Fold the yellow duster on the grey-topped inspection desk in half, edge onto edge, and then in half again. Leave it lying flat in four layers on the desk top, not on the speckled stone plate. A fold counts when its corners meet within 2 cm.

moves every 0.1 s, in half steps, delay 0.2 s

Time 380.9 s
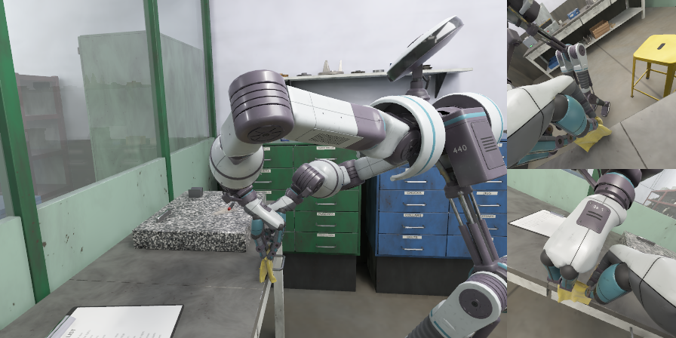C511 R507624524492597479402496518000t522548653i526569655m509556578e598591628 L504622508492600498402493519000t522453653i525433654m509444579e501510426

hold
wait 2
R504504499501500504500 L504506499501500504500
R510508497501500509500 L510510497501500509500
R516514498502500513500e521530502 L516514496503500510500
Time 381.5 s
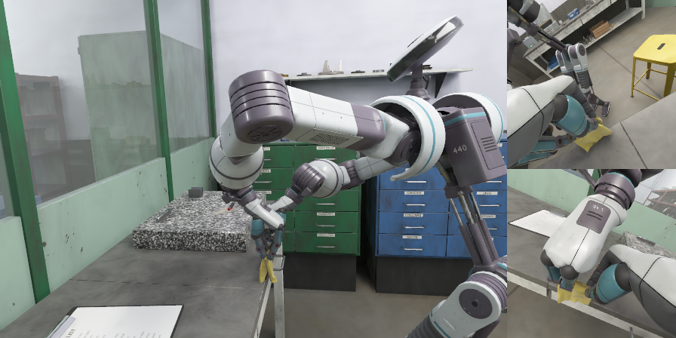C511 R507624524492597479402495518000t522548653i526569655m509556578e598591628 L504623508492600498402492519000t522453653i525433654m509444579e501510426

R516516498503500515500e528542497 L516516496502500513500
R513520498503500515500e531548492 L515520497503500515500
R510520497502500513500e530546491 L510520497503500515500
R506522498503500510500e529546489 L506522498503500510500
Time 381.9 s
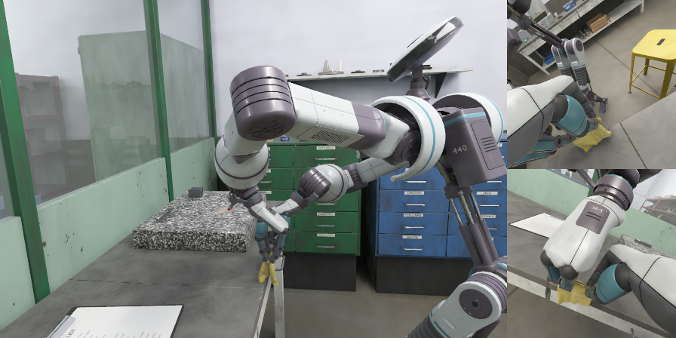C511 R509627524483597481403486518000t522548653i526569655m509556578e603598628 L506626508484599499403484519000t522453653i525433654m509444579e502508426

R503524500e525542487 L502522499502500506500
R497520500501500504500e521536485 L498520501
R494520502e518532484 L496518501
R496512501e512522489 L496512501
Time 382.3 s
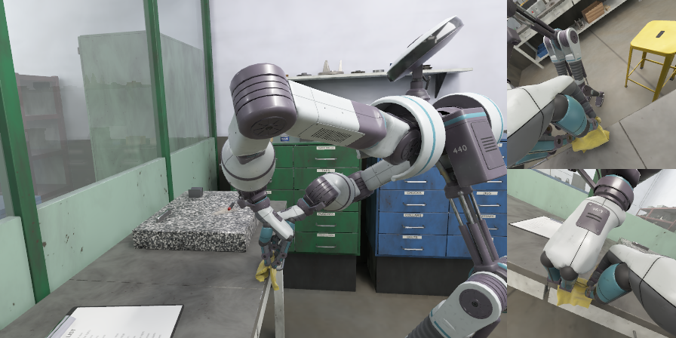C511 R510631524477596482404480518000t522549653i526569655m509556578e608607626 L507630508477597501404477518000t522453653i525433654m509444579e502508426

hold
R500500500
hold
hold
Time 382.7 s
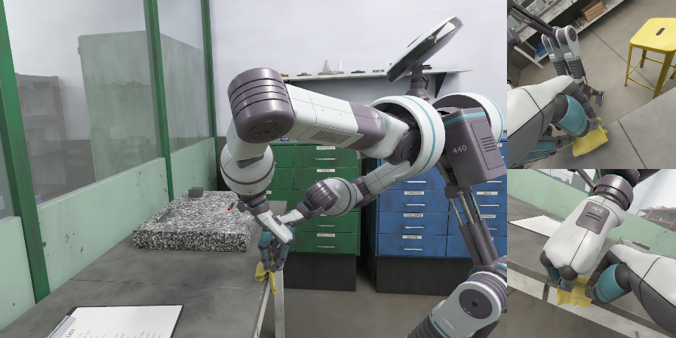C511 R509633524476595482404479518000t522549653i526569655m509556578e610609624 L507632508477597501404477518000t522453653i525433654m509444579e501510426

R498490501499500496500 L497490500499500496500
R496476501499500491500 L496478501497500492500
R494462499499500488500 L494462502497500490500
R493456500498500487500 L492456503498500487500
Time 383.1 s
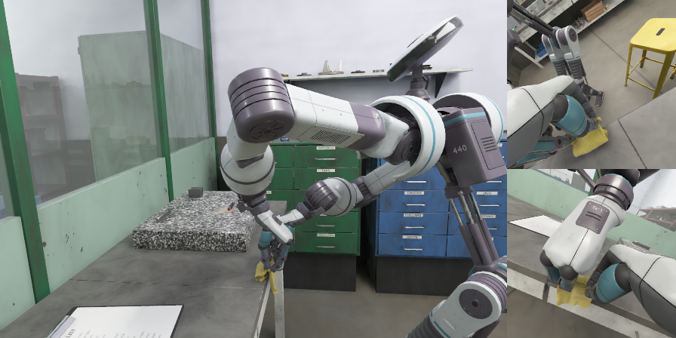C511 R509632524478596482403481518000t522549653i526569655m509556578e609608624 L506631508479598501404479518000t522453653i525433654m509444579e501509426

R491452501497500485500e466466497 L490450503497500485500
R488450504497500485500e464460498 L487448502497500485500
R479450505497500490500e460444506 L479450505497500490500
R471458508500500493500e462432515 L470456509498500494500
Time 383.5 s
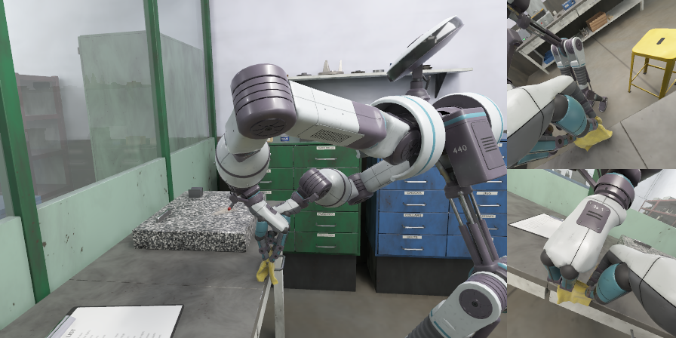C511 R508624524486597480402489518000t522548653i526569655m509556578e604604623 L506623508486599499403487519000t522453653i525433654m509444579e502508426

R458468510e463428517 L458468513499500498500
R443478514500500503500e466426517 L444476515500500503500
R431490517501500509500e475446510 L433486516501500509500
R425496519502500513500e483472500 L425492519502500513500
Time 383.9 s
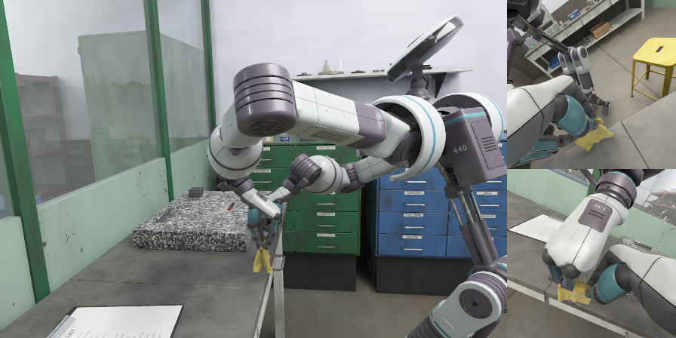C511 R503616525491598480402495518000t522548653i526569655m509556578e596592625 L500614510491600498402492519000t522453653i525433654m509444579e503508425

R421502520503500515500e489492491 L422498522503500515500
R418504522502500516500e489498488 L420502523503500515500
R418506522503500518500e491500487 L418504522504500516500
R419510521502500516500e491504484 L419506521502500516500
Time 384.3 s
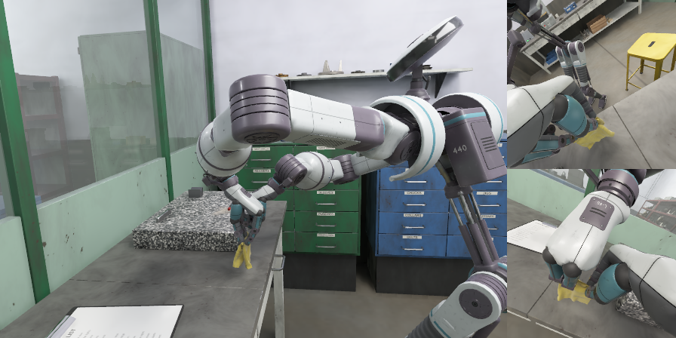C511 R486615529483597482402487518000t522549653i526569655m509556578e591583625 L483611514484599500403484519000t522453653i525433654m509444579e499514427

R419508521503500518500e489504481 L419506521502500516500
R419510521503500518500e488504479 L421508520503500518500
R427510518503500518500 L425508519504500516500
R434508515502500516500 L436506517504500516500
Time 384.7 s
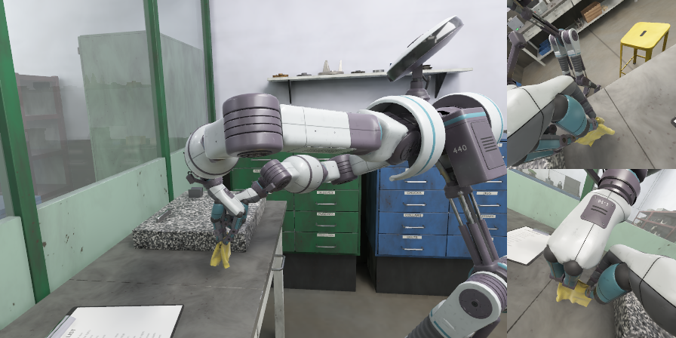C511 R471616533475595483404478517000t522549653i526569655m509556578e589583622 L468612518475597501405475518000t522453653i525433654m509444579e496521429

R447508511503500515500 L448506513503502515500
R458508510502500513500 L460504509502502513500
R474506504 L473504507
R484504504 L484502504
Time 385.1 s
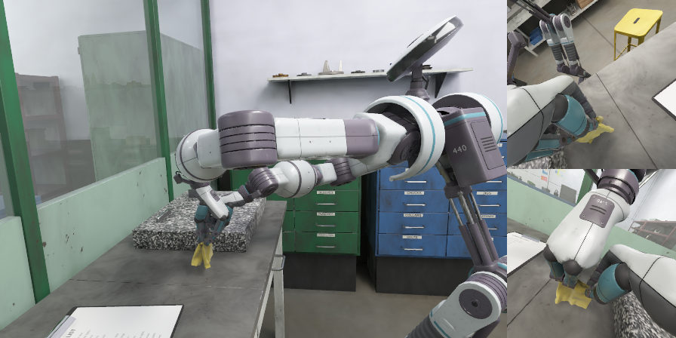C511 R455617537465592485407467516000t522549653i526569655m509556578e586584617 L453614522465593504408464518000t522453653i525433654m509444579e493528432

hold
L497500500
hold
R500500500
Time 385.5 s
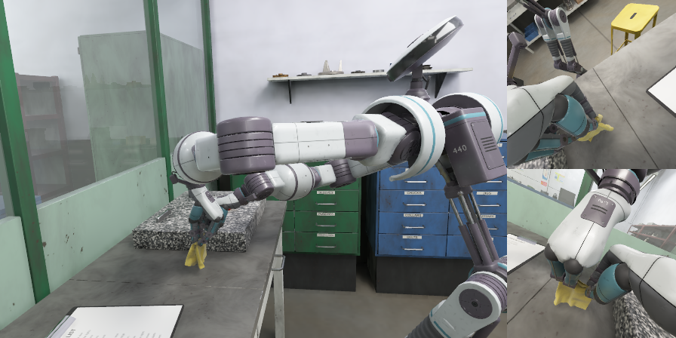C511 R452618537462591485408465516000t522549653i526569655m509556578e586585616 L450614522463593505409462518000t522453653i525433654m509444579e493530433

hold
hold
hold
hold
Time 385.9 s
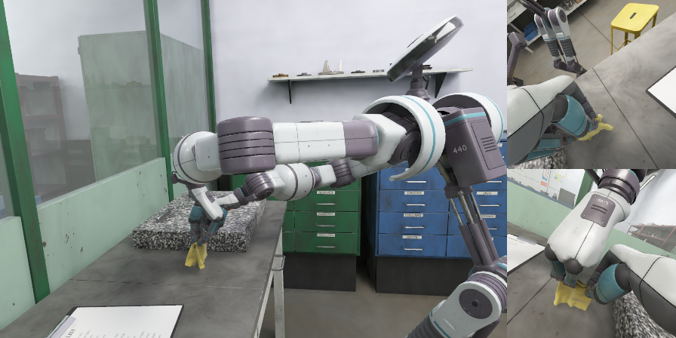C511 R452618537462591485408465516000t522549653i526569655m509556578e586585616 L450614522462593504409462518000t522453653i525433654m509444579e493530433

hold
hold
hold
hold
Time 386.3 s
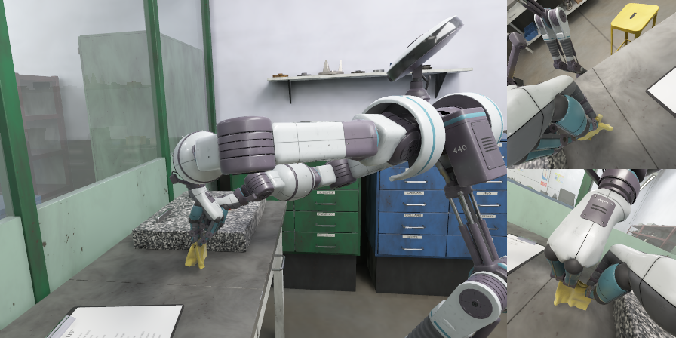C511 R452618537462591485408465516000t522549653i526569655m509556578e586585616 L450614522462593504409462518000t522453653i525433654m509444579e493530433

hold
R504506499e502498503 L506506498
R510514497e505504504 L510514497
R518520497e509512506 L518520497
R524522495 L522522496
R526516496 L528518495
R531512492 L531512492
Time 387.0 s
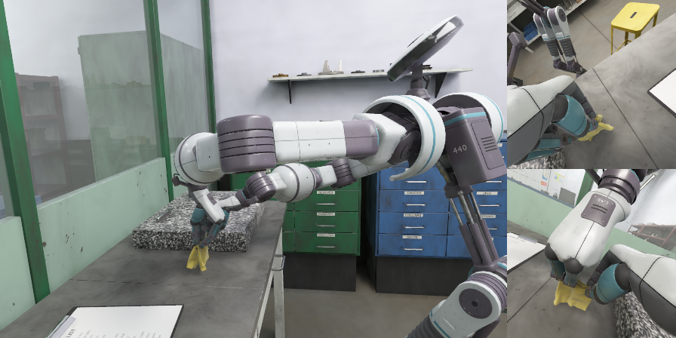C511 R455621537462591485408465516000t522549653i526569655m509556578e588587617 L452617522462593504409462518000t522453653i525433654m509444579e493528432

R536510492 L536508492
R539510492 L537504490
R537508493e515510514 L539504492
R537508493e515508514 L539504492
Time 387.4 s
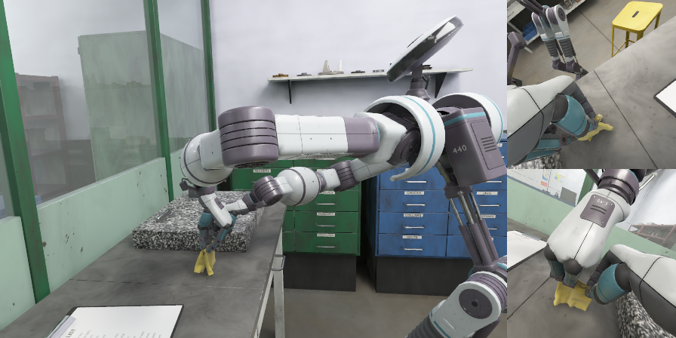C511 R461624536462591485408464516000t522549653i526569655m509556578e591591619 L459620520462592504409462518000t522453653i525433654m509444579e495523431

R537508493e517510513 L539506492
R537506493e517514510 L536504492
R534506493e514512509 L534504493
R533506494e513510508 L531506492
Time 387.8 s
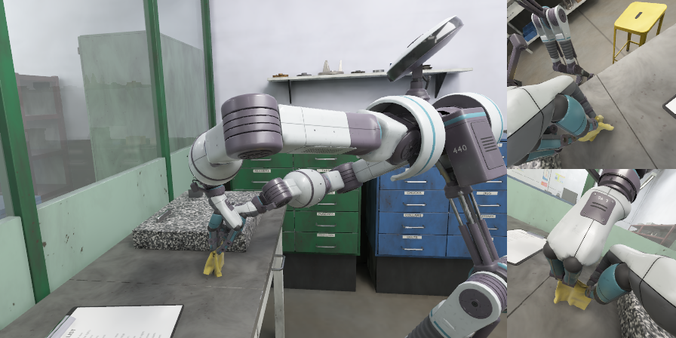C511 R468625534462591485408464516000t522549653i526569655m509556578e594593622 L466620519462592504409462518000t522453653i525433654m509444579e497519429

R526506496e510508507 L525506494
R521504495e508506504 L521506495
R512506496e504504502 L513504498
hold
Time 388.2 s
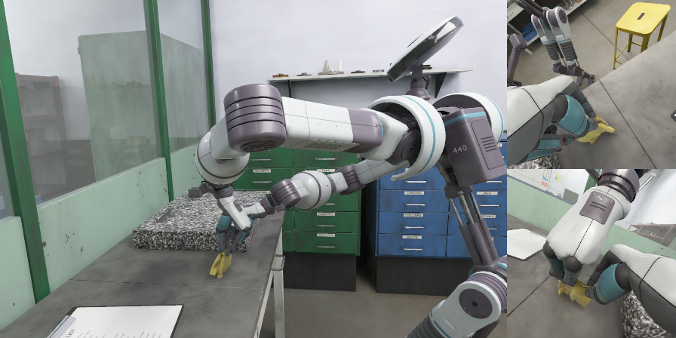C511 R475626533462591485408464517000t522549653i526569655m509556578e597595624 L473622518462592504409462518000t522453653i525433654m509444579e498515428

hold
hold
hold
R514496499 L516498498
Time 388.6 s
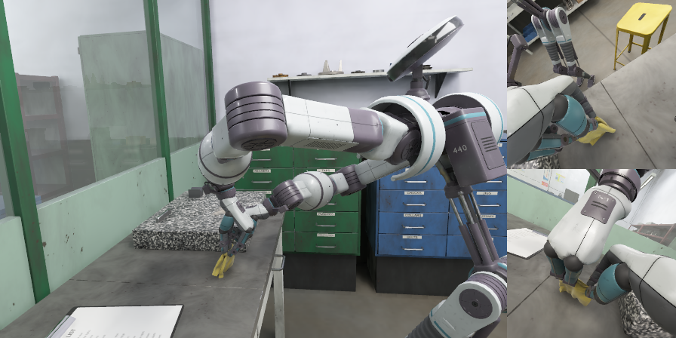C511 R476627533462591485408465516000t522549653i526569655m509556578e597596624 L474622517462593504409462518000t522453653i525433654m509444579e498515428

R533494498 L532494497
R550492498501500502500 L549490497500500503500
R561492496501500504500e537536510 L559490497
R568494495e547554503 L569492497501500502500
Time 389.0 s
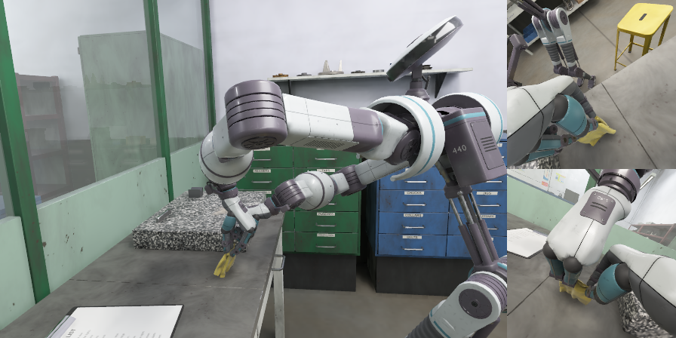C511 R480626532462591485408465516000t522549653i526569655m509556578e600597626 L478621517462592505409462518000t522453653i525433654m509444579e500512427

R572498497 L574494496
R574500496 L574496496
R573500495 L573500495
R568502495e530514515 L567502494
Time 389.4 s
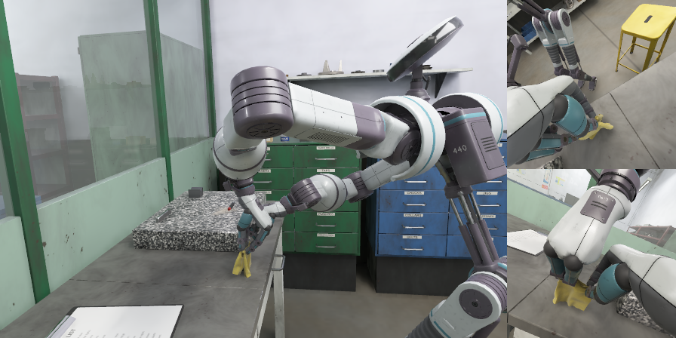C511 R494624532460591485409463516000t522549653i526569655m509556578e610606628 L492620516460592505410460518000t522453653i525433654m509444579e502507426

R560502494e525510514 L560502494
R546504496e521508509 L548502495
R534504495e515508504 L536502496
R519504499e507502503 L519502499
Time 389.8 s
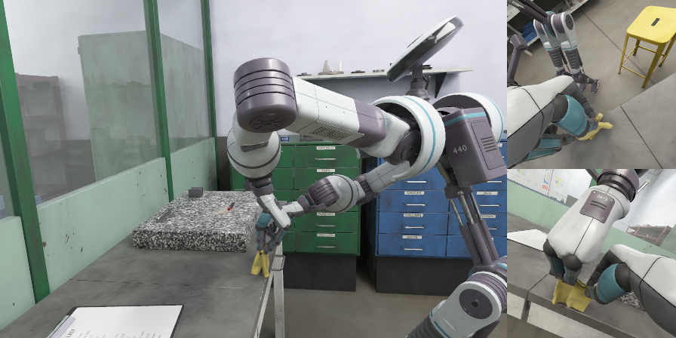C511 R508625531460590485409462516000t522549653i526569655m509556578e616609631 L505620515461592505410460518000t522453653i525433654m509444579e503504426

hold
R500500500 L500500500
hold
hold
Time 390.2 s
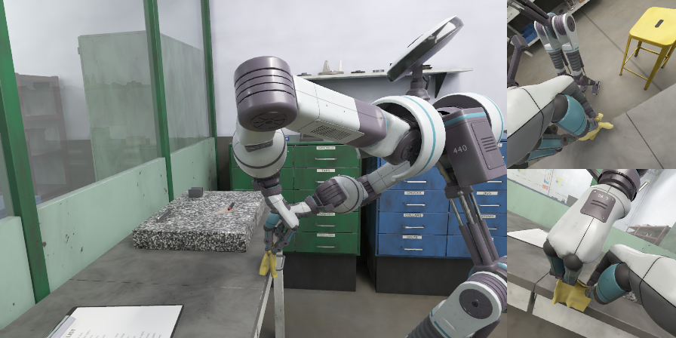C511 R511625530460591485409463516000t522549653i526569655m509556578e617609631 L509620515461592505410461518000t522453653i525433654m509444579e503504426

hold
hold
hold
R504504499 L502506499
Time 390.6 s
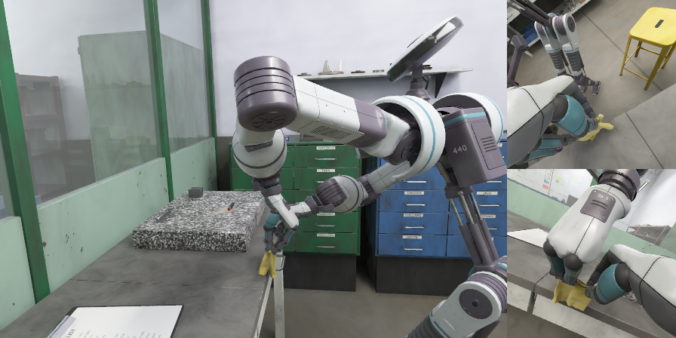C511 R511625530461591485409463516000t522549653i526569655m509556578e617609631 L509620515461592505410461518000t522453653i525433654m509444579e503504426

R509508499 L506514498
R513512498500500497500 L509520499499500498500
R513512498 L509520499
R513514498499500496500 L510522497499500496500
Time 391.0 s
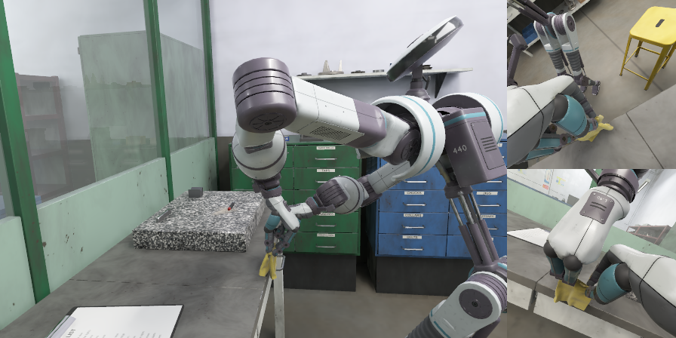C511 R512626530461591485409463516000t522549653i526569655m509556578e617610631 L509622515461592505410461518000t522453653i525433654m509444579e503505426

R513516498498500494500 L515522497499500496500
R515516497 L515522497498500494500
R513514498499500496500 L515520497499500496500
R509510499 L508514497
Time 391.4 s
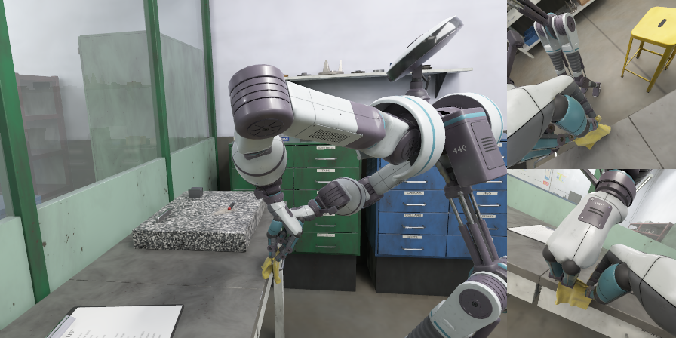C511 R515629530464592485407466516000t522549653i526569655m509556578e619611631 L512627514464593504409463518000t522453653i525433654m509444579e501508427

hold
L500502500
hold
hold
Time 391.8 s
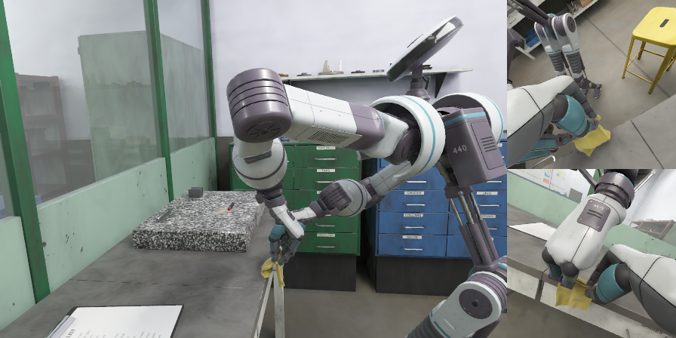C511 R517631529465592484407468517000t522549653i526569655m509556578e620612631 L513629514465594504408465518000t522453653i525433654m509444579e500510428

hold
hold
hold
hold
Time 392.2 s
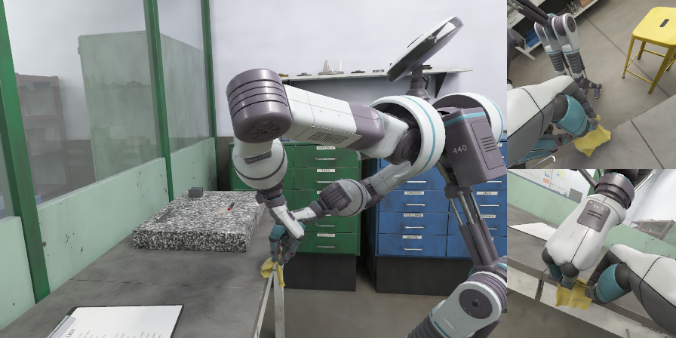C511 R517631529465592485407468517000t522549653i526569655m509556578e620612631 L513629514465594504408465518000t522453653i525433654m509444579e500510428

hold
hold
hold
hold
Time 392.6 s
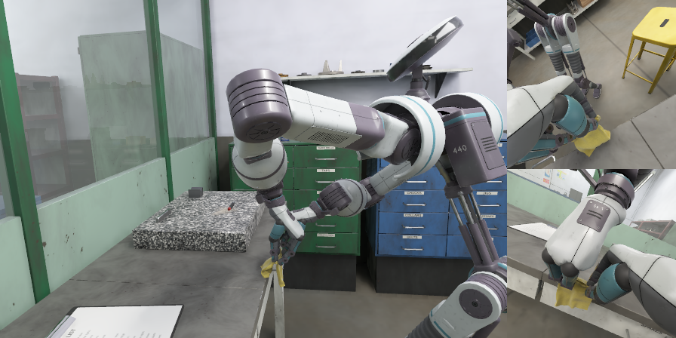C511 R517631529465592485407468517000t522549653i526569655m509556578e620612631 L513629514465594504408465518000t522453653i525433654m509444579e500510428

hold
R497494500501500502500 L498488501e505498494
R493488500501502504500e493494500 L494478502500500503500
R487484499499506506500 L488470504499504506500
R484484499496510505500 L482470503497510507500
R484488499495514506500 L476474505495516506500
R483490500495518506500 L470480507494518505500
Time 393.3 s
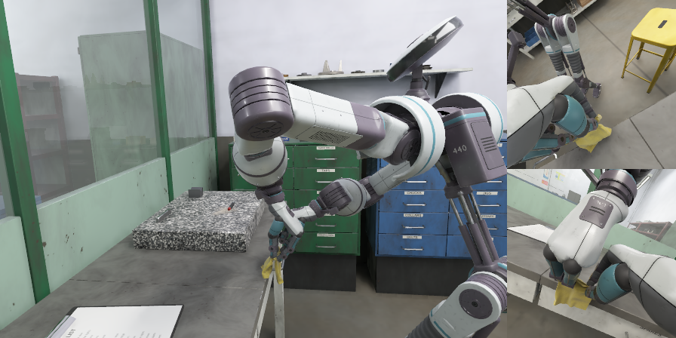C511 R515628529462591485408465519000t522549653i526569655m509556578e618612629 L512625514463593504409463520000t522453653i525433654m509444579e501508427

R481496501495518506500 L470490507494516505500
R483498500495516506500e508536463 L470496507495514506500
R488500501496512505500t501513496e516540461 L476500505495512506500
R493500500497508502500e516538464 L482500503495508503500
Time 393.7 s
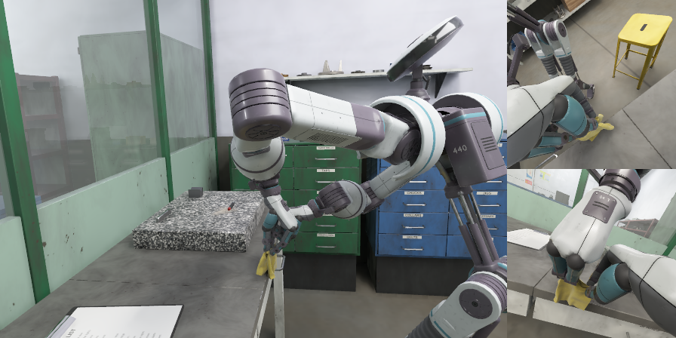C511 R512627529458590486412463530000t522549653i526569655m509556578e618616625 L507621515461592505413461530000t522453653i525433654m509444579e500510427

R496500501498506501500 L491500501
L498502501498502501500
L500500500
hold
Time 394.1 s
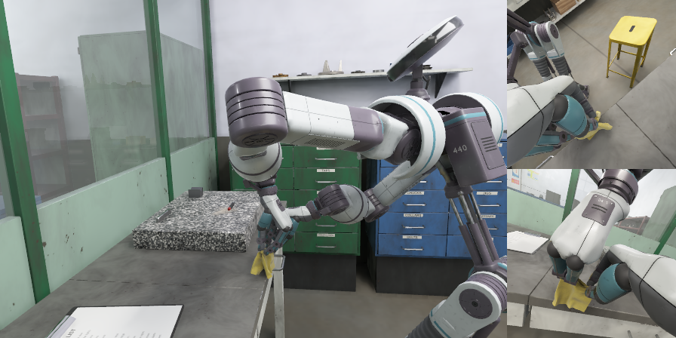C511 R510627529455588487415462537000t522549653i526569655m509556578e620623618 L503621516459591505416460537000t522453653i525433654m509444579e498513428

R501500502
hold
hold
hold
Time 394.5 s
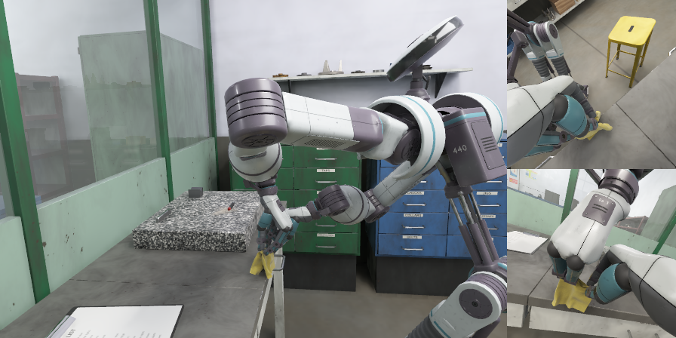C511 R510627530455588487415462537000t522549653i526569655m509556578e621623618 L503621516458591505416460537000t522453653i525433654m509444579e498513428

hold
R504502499 L504504499
R510502500 L512510499
R514504499 L518514497
R516506498 L521516495502500499500
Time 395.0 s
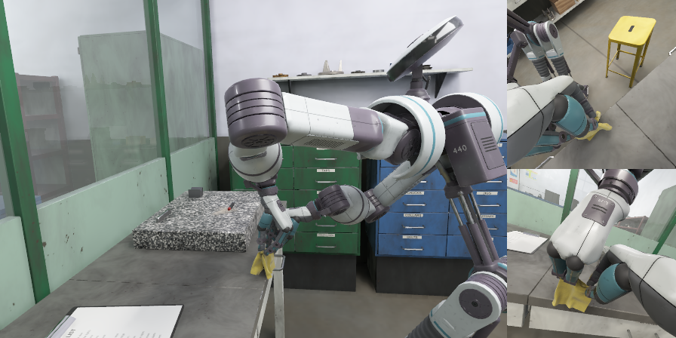C511 R510627530455588487415462537000t522549653i526569655m509556578e621623618 L504622516458591505416460537000t522453653i525433654m509444579e498514429

R518510497500498497500 L521518495500498497500
R516512498500496497500 L521520495502496496500
R516514498501496494500 L521522495501496494500
R516518498501494494500 L521524495501496494500
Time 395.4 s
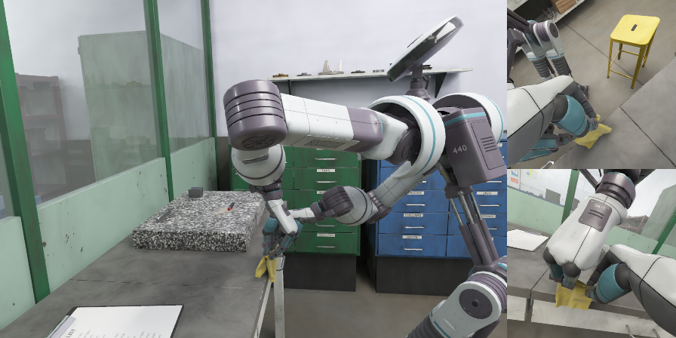C511 R514628529456589487414463536000t522549653i526569655m509556578e623624619 L507625515459591505416460536000t522453653i525433654m509444579e498514429

R514522499501494492500e508494514 L519528496501494492500
R513524501500492490500e504492516 L518530497500492490500
R510524500501492487500e501492512 L513530498501492487500
R507526500499494486500e500496507 L510532497499494486500
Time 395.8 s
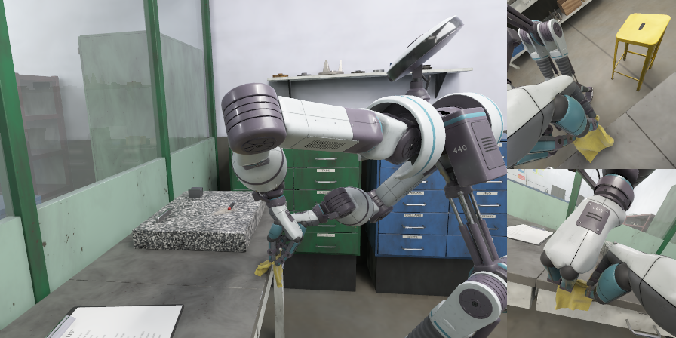C511 R517632529460591486412466532000t522549653i526569655m509556578e625624620 L512630514463593504413464533000t522453653i525433654m509444579e497516429

R503522500499496486500e494492505 L505526497499496486500
R500520500498496487500 L502520499498496487500
R498510501499496491500 L500510500499496491500
R498502501499498496500
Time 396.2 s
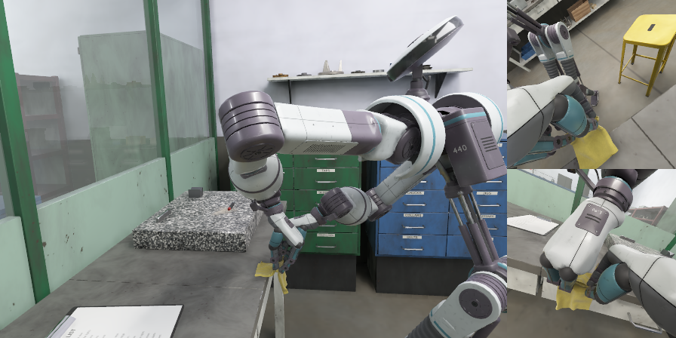C511 R519637529470594484407475528000t522549653i526569655m509556578e625623622 L514637514472596502408473529000t522453653i525433654m509444579e496520430

L500500500
R502500499
hold
hold
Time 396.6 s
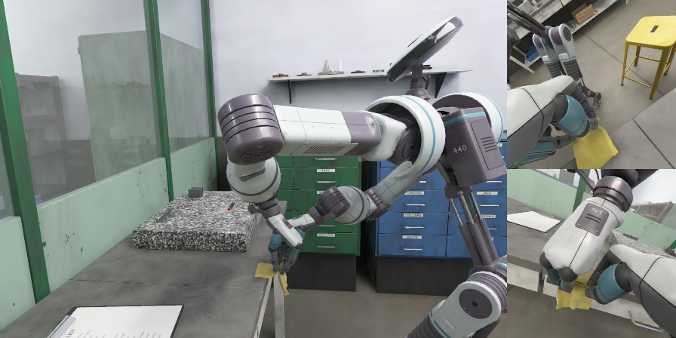C511 R518638529473595483406478527000t522549653i526569655m509556578e624622622 L514637514475597502407475528000t522453653i525433654m509444579e495521430

hold
hold
R494498502500498497500 L496500501500498497500
R487496502499496496500 L488498501499496496500
R476496505500496493500 L480498502500496493500
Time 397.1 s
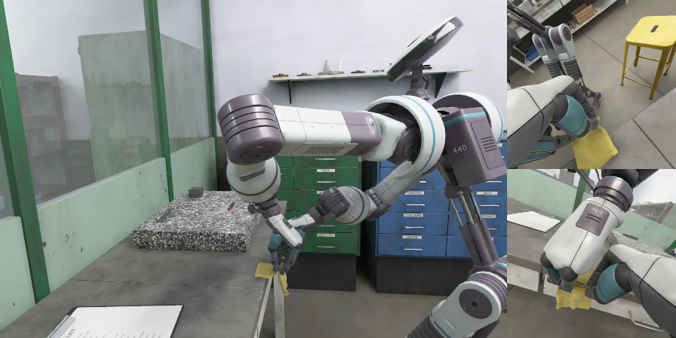C511 R519638529473595483406478527000t522549653i526569655m509556578e623622622 L514637514475597502407476528000t522453653i525433654m509444579e495521430

R472498505499496491500 L474498504499496491500
R466496507499496491500 L467498506499496491500
R463498507499496491500e470476502 L466500507499496491500
R460500506499494488500 L463502507499494488500
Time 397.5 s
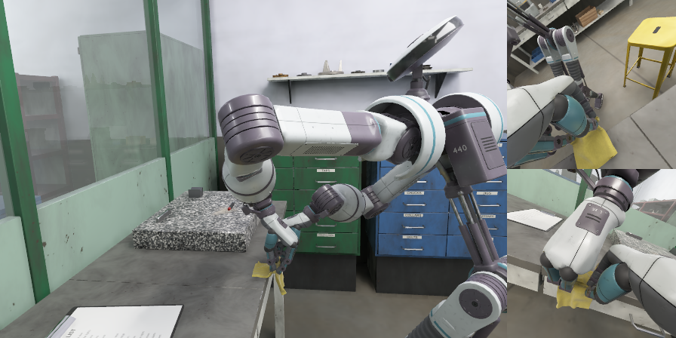C511 R514638530478596482405483525000t522549653i526569655m509556578e619619622 L510637514480598500405481526000t522453653i525433654m509444579e495522431

R457500506498494487500 L462502505498494487500
R456500507498496487500 L457502506499496488500
R455502505497496490500 L457502506497496490500
R454502508499496491500e467474495 L456504507499494491500
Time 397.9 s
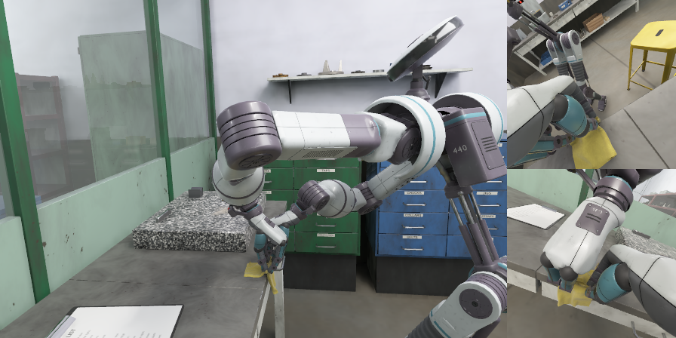C511 R507638531486597481403490522000t522549653i526569655m509556578e614615622 L504637515487599499403488523000t522453653i525433654m509444579e494525431

R453502507499494491500e459456505 L456504507499494491500
R453502509499496491500e455444510 L454502508499498491500
R454502508497500492500e460454502 L454502508499500491500
R456502507498500494500 L456504507
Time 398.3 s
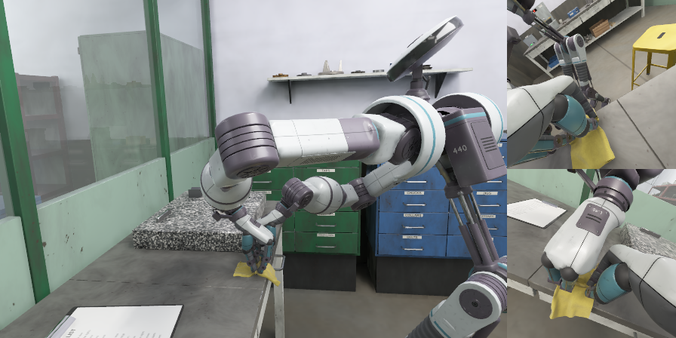C511 R498638532494598479402498518000t522549653i526569655m509556578e606609621 L495637517495600498402495519000t522453653i525433655m509444579e493530433

R457502506499500498500 L457504506
R457500506 L459502505498500501500
R462502505 L462502505
R468502503 L466504505
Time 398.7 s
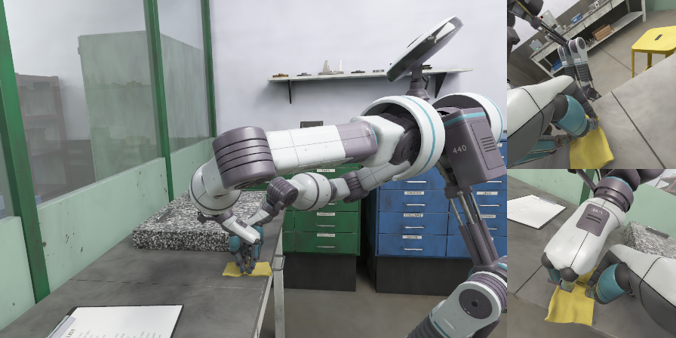C511 R488639534498598478402502518000t522549653i526569655m509556578e598602619 L485638518499600497402500519000t522453653i525433655m509444579e491538435

R475504503 L474502504
R487502502 L485502503
hold
R500498500
